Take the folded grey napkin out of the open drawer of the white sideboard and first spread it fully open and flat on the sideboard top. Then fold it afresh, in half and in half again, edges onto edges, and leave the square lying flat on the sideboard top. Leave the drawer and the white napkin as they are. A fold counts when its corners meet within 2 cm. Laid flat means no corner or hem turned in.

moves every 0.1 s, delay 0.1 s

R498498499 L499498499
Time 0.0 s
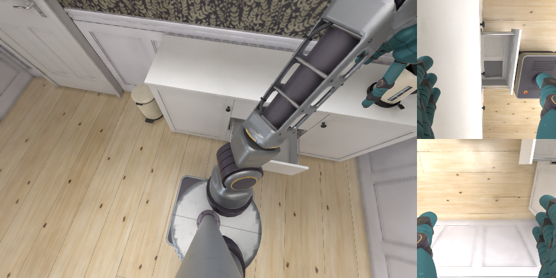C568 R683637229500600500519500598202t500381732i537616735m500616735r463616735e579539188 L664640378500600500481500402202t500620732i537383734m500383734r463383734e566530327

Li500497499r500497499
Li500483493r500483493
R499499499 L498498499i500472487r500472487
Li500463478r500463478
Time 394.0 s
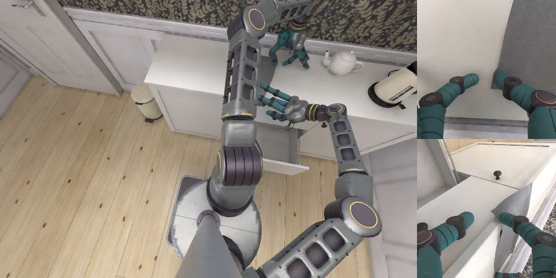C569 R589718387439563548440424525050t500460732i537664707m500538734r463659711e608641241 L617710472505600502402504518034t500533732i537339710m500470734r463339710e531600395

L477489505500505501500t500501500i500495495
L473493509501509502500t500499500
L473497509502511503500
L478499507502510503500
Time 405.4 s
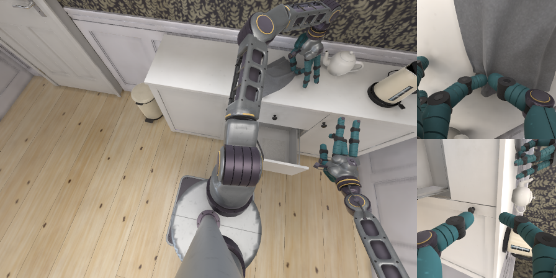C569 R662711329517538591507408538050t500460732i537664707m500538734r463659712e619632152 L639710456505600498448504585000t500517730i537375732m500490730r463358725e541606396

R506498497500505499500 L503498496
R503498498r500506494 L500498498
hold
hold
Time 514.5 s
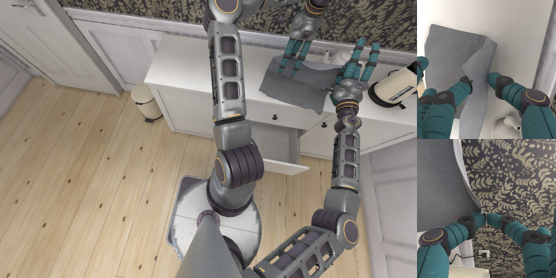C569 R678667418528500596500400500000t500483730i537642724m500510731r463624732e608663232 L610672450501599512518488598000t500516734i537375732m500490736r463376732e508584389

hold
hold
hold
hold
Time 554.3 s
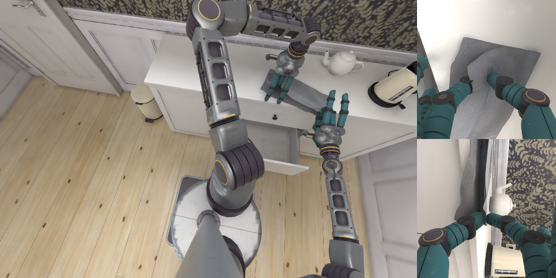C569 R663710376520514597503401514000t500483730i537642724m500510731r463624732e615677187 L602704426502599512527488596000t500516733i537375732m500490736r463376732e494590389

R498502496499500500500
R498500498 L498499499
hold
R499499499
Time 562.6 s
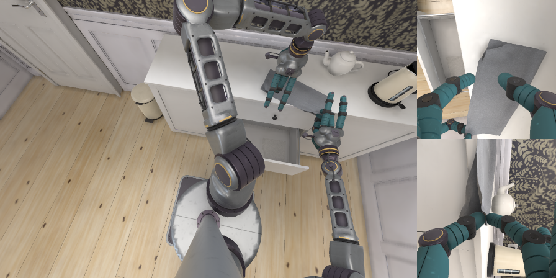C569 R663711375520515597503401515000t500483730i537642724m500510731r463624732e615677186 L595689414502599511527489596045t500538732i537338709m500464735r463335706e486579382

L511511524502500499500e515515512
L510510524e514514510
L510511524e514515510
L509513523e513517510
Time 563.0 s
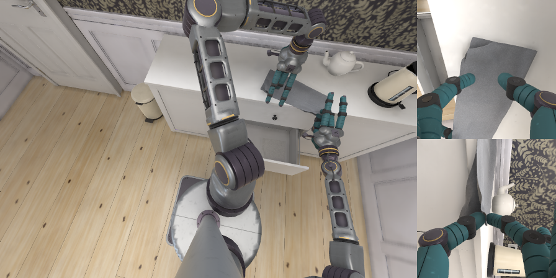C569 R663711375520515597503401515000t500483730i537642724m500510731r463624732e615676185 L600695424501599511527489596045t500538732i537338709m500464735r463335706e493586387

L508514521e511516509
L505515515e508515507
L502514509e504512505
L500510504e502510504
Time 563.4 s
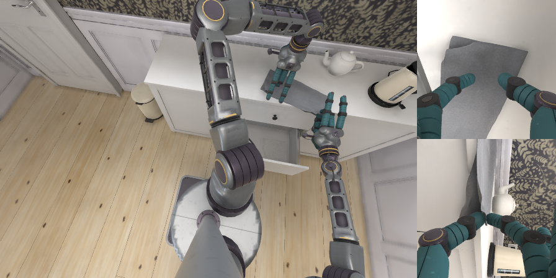C569 R663711375520515597503401515000t500483730i537642724m500510731r463624732e615676185 L604702433502599511527489596045t500538732i537338709m500464735r463335706e498592391

L499505502
L498502500502500499500
hold
hold
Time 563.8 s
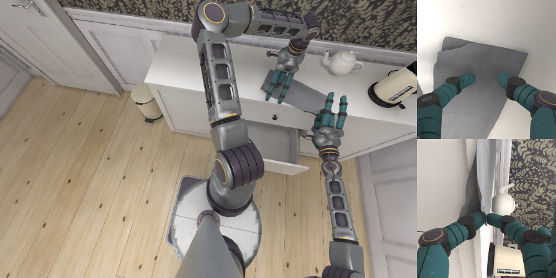C569 R663711375519515597503401515000t500483730i537642724m500510731r463624732e615677185 L604706435502599512527488596045t500538732i537338709m500464735r463335706e498595392

hold
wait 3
L499499499
L499500499
L499501499
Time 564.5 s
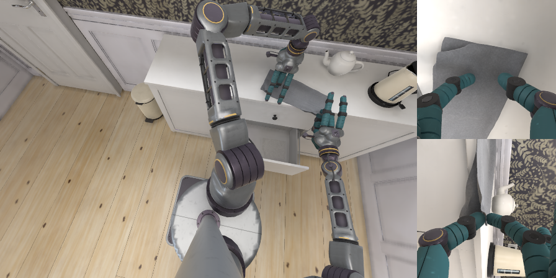C569 R663711375519515597503401515000t500483730i537642724m500510731r463624732e615677185 L604706435503599513527487595045t500538732i537338709m500464735r463335706e498594392

L499501499
L499500499
L499500499
L498500499
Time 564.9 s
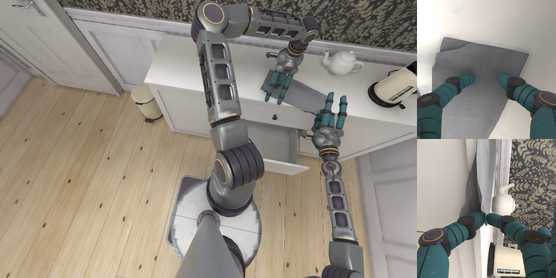C569 R663711375519515597503401515000t500483730i537642724m500510731r463624732e615677185 L604707435503599513527487595045t500538732i537338709m500464735r463335706e498595392

L498500500
L499500500
L499501499
hold
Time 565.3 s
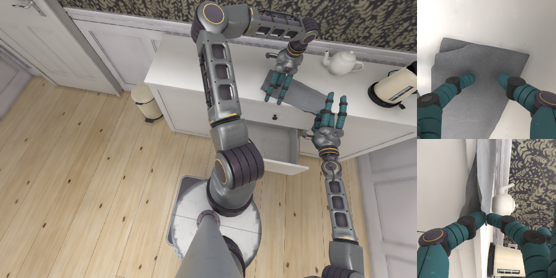C569 R663711375519515597503401515000t500483730i537642724m500510731r463624732e615677185 L604708435503599513527487595045t500538732i537338709m500464735r463335706e498595392

L498500499
L498500499
L499501499
L499498500
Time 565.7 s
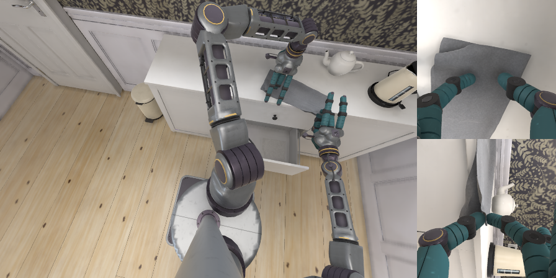C569 R663711375519515597503401515000t500483730i537642724m500510731r463624732e615677185 L604709435503599513527487595045t500538732i537338709m500465734r463335706e498596392

L499497500m500499501
hold
hold
hold
hold
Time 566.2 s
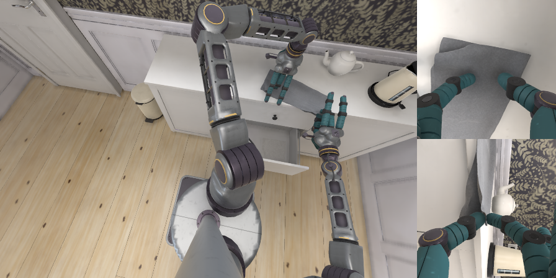C569 R663711375519515597503401515000t500483730i537642724m500510731r463624732e615677185 L604709435503599513527487595045t500538732i537338709m500465735r463335706e498596392

hold
hold
hold
hold
hold
hold
hold
hold
hold
hold
hold
hold
Lm500499501
hold
hold
Lm500499500
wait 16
Lm500498500
hold
hold
Lm500499500
hold
hold
hold
hold
hold
Lm500500501
hold
L498497499499500499500
L496493498498500496500
L493488497496501493500
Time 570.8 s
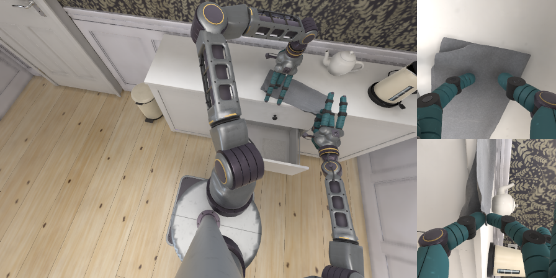C569 R663712375519515597503401515000t500483730i537642724m500510731r463624732e614677185 L604709435504599512527488596046t500538732i537338709m500464735r463335706e497596392

L490483495494501489500
L488481493492501486500m500501499
L487485494492501485500
L488490495492501484500
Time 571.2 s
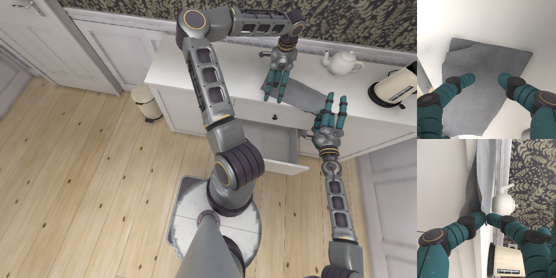C569 R663711375519515597503401515000t500483730i537642724m500510731r463624732e615677185 L601702432520598503526491596045t500538732i537338709m500465735r463336706e484598389

L489495494492501484500
L489496494492501484500
L489497494492501484500e464535487
L489497494492501483500e467527485
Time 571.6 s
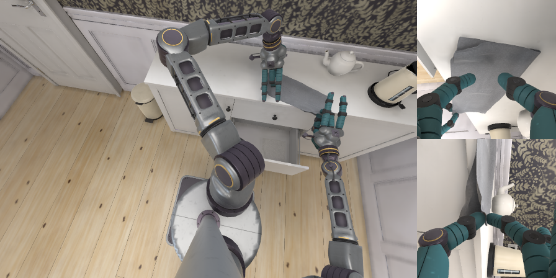C569 R663711375519515597503401515000t500483730i537642724m500510731r463624732e615677185 L598700429541591493526496596044t500538732i537338709m500465734r463336706e465611384

L489497494493501483500e469525484
L489497494493501485500e473524485
L490498494494500487500e482518489
L492498496495500490500e486514491
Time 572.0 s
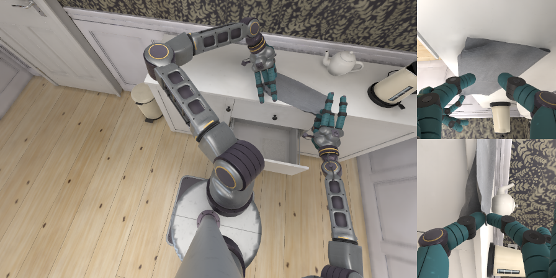C569 R663712375519515597503401515000t500483730i537642724m500510731r463624732e615678185 L594699427560578484526499596045t500538732i537338709m500465734r463336706e452620377

L495498497497501493500e493515496
L497497498498501495500e496514498
L498499498
hold
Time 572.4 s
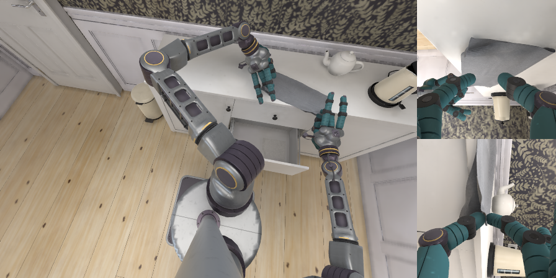C569 R663711375519515597503401515000t500483730i537642724m500510731r463624732e615677185 L593699426567572481527500596045t500538732i537338709m500465734r463336706e447624373

L499498499
hold
hold
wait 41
L502498499501499503500
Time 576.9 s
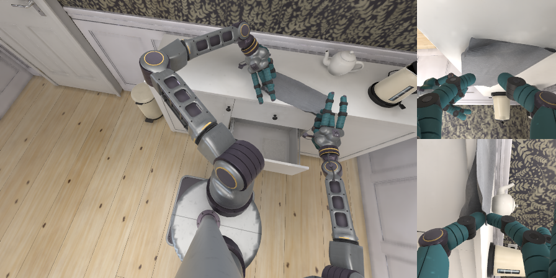C569 R663711375519515597503401515000t500483730i537642724m500510731r463624732e615677185 L593699425567572481527501596045t500538732i537338709m500465734r463336706e447625373

L506498498503499507500
L512497497506500511500
R499498499 L515498497508500514500
L516498496509499516500
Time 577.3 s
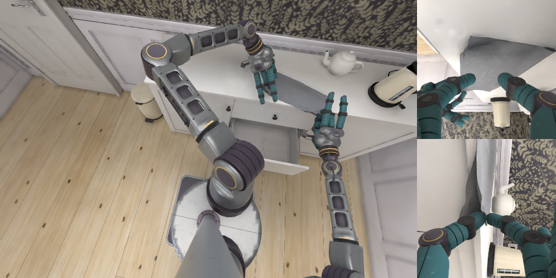C569 R663711375519515597503401515000t500483730i537642724m500510731r463624732e615677185 L596699425561578484526499596045t500538732i537338709m500465734r463336706e452616376

L515498496509499516500
L513498496509499516500
L512500497509499516500
L511503496509499516500
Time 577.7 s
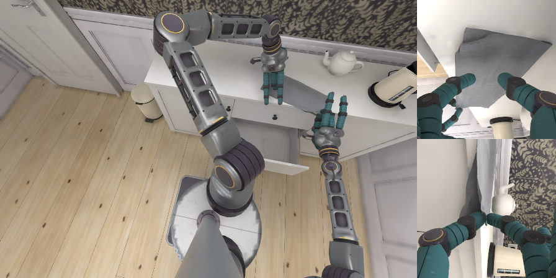C569 R663711375519515597503401515000t500483730i537642724m500510731r463624732e615677185 L602700425541591495526494596045t500538732i537338709m500465734r463336706e469593381

L510506496508499517500
L507509496508498517500
L504510496508498515500
L499507498505499509500
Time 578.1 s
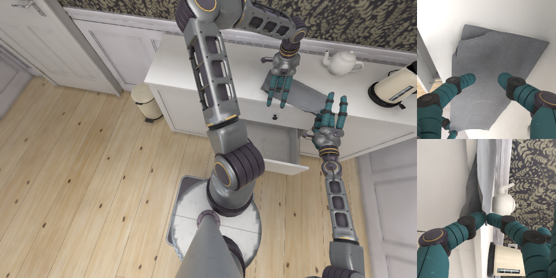C569 R663711375520515597503401515000t500483730i537642724m500510731r463624732e615676185 L605704424517598506526489596045t500538732i537338709m500465734r463336706e492577383

L494504500
R497497500 L489503501
L487502501
L487500502
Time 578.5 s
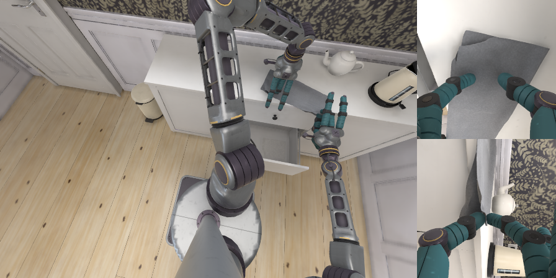C569 R663711375520515597503401515000t500483730i537642724m500510731r463624732e615676185 L603708424509599511526487596045t500538732i537338709m500465734r463336706e499574383

R500498499 L487498503
L487498503500500500500
L486498503
L486498503
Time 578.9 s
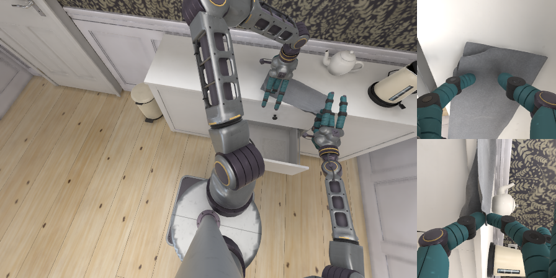C569 R663711375519515597503401515000t500483730i537642724m500510731r463624732e615677185 L598708426510599511527487596045t500538732i537338709m500465734r463336706e495573382

R499497499 L487498503
L486498503
L486498502
L486498502
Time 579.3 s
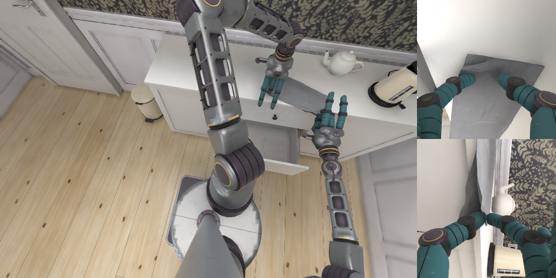C569 R663711375519515597503401515000t500483730i537642724m500510731r463624732e615677185 L593708427510599511527487596045t500538732i537338709m500465734r463336706e491573380

L487498502
L487498502
L486498502
L486498502
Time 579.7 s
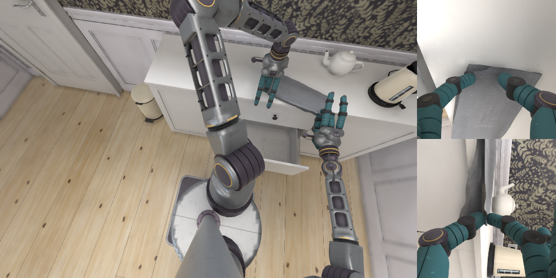C569 R663711375519515597503401515000t500483730i537642724m500510731r463624732e615677185 L588708428510599511527487596045t500538732i537338709m500465734r463336706e487572378

L485498502
L486498502
L487497502
L487494501
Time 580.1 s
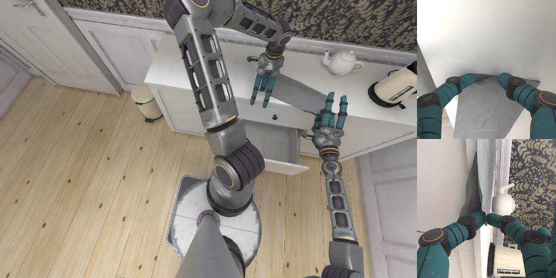C569 R663711375519515597503401515000t500483730i537642724m500510731r463624732e615677185 L582708429510599511527487595045t500538732i537338709m500465734r463336706e483572377

L489490501
L491485501
L495482501
L499480500
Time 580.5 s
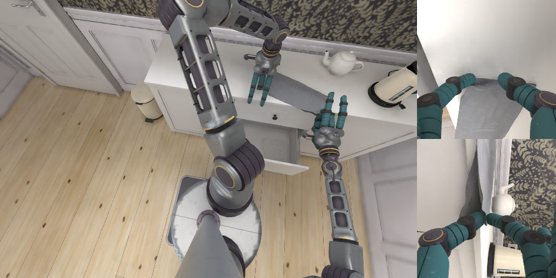C569 R663711375519515597503401515000t500483730i537642724m500510731r463624732e615677185 L578704430510599511527487595045t500538732i537338709m500465734r463336706e480570374

L503481500
L503488499
L500495499500500501500
hold
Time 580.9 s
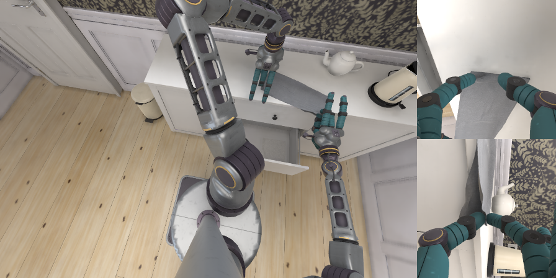C569 R663711375519515597503401515000t500483730i537642724m500510731r463624732e615677186 L578698431510599511527487596045t500538732i537338709m500465734r463336706e480567372

hold
hold
hold
hold
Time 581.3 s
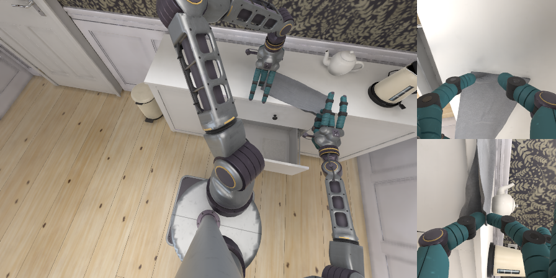C569 R663711375519515597503401515000t500483730i537642724m500510731r463624732e615677185 L578698430509599511527487596045t500538732i537338709m500465734r463336706e480567372

hold
hold
hold
hold
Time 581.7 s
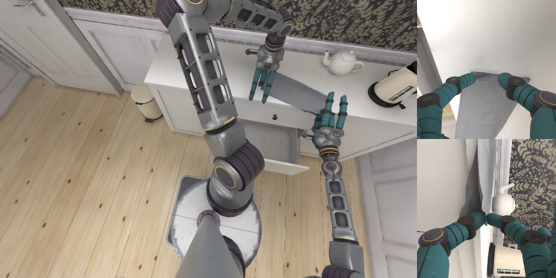C569 R663711375519515597503401515000t500483730i537642724m500510731r463624732e615677185 L578698430509599511527487596045t500538732i537338709m500465734r463336706e480567372

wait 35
L499498494503500499500
L500498487505500497500
L501497478508500496500
L502498473510501495500e495479481
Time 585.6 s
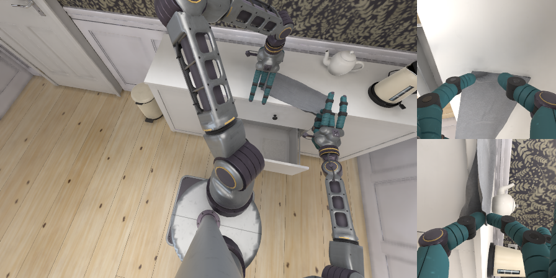C569 R663711375519515597503401515000t500483730i537642724m500510731r463624732e615677185 L579698428511598514526483595045t500538732i537338709m500465734r463336706e479564369

L505503473510501494500e500479483
L507508476509502494500e507483488
L508510482507502495500e509491496
L508509488505501496500
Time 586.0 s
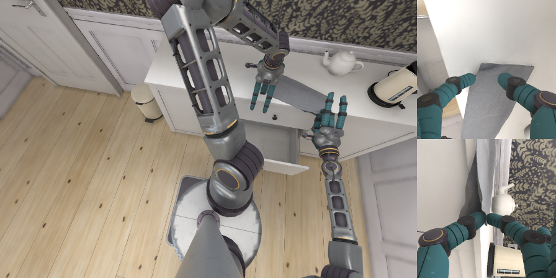C568 R663711375519515597503401515000t500483730i537642724m500510731r463624732e615678186 L582700419518594529525467591045t500538732i537338709m500465734r463336706e480553361

L505507493502501497500
L502505495501501498500
R498498499 L500501497
hold
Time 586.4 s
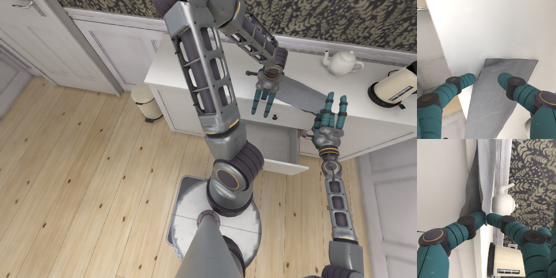C569 R663711375519515597503401515000t500483730i537642724m500510731r463624732e615677186 L585704415523591535525460588045t500538732i537338709m500465734r463336706e482553362

hold
L499498499
hold
hold
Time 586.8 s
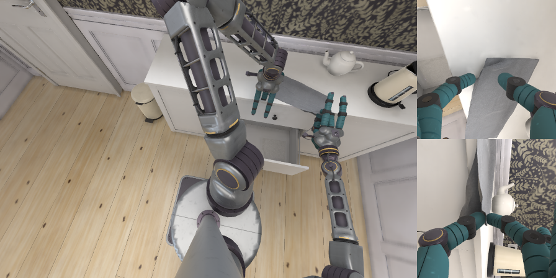C569 R663711375519515597503401515000t500483730i537642724m500510731r463624732e615677186 L585704415523591535525460588045t500538732i537338709m500465734r463336706e482553362

hold
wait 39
L502492504498500501500t500505500m500495500
L506486510496499503500t500511500m500489500
L512480517494499505500t500515500m500484500
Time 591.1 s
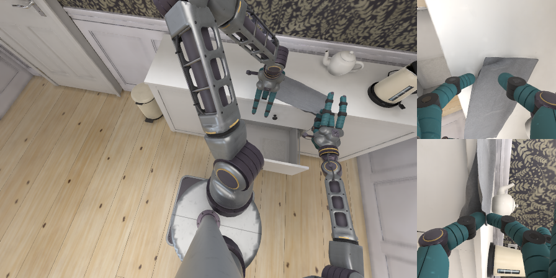C569 R663711375519515597503401515000t500483730i537642724m500510731r463624732e615677186 L586702416522592533525462589049t500540732i537338709m500463734r463336706e483553362

L516478523492499506500t500512500
L518482528490499507500
L519491530489499507500e523537539
L520499532490499507500t500502500e527548544
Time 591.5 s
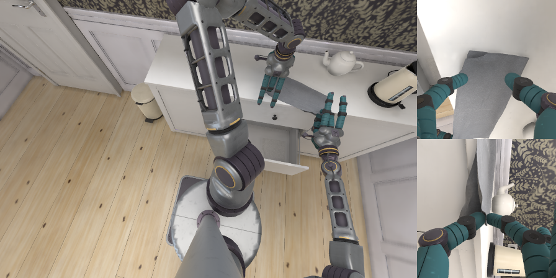C568 R663712375520515597503401515000t500483730i537642724m500510731r463624732e615677186 L592696426513597520527477594076t500553732i537338709m500449734r463336706e489557368

L519504533491499508500e534548541
L517508531492498507500e540543534
L515512526493498506500e540537527
L508516517498499504500
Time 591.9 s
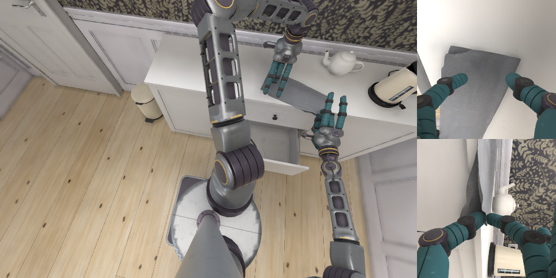C569 R663712374520515597503401515000t500483730i537642724m500510731r463624732e615676185 L600698439502600502527497596078t500554732i537338709m500448734r463336706e501577385

L503518508
L499515502
L498509500
L498504500502500499500
